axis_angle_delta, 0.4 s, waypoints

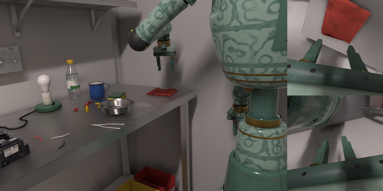R 210 -28 712, -1 0 -100, 71 71 -1, 30. L 439 276 1037, 16 -8 -98, 46 89 0, 60. Camera -807 570 1212, 96 -13 -24, -15 -99 -7

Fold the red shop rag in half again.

done
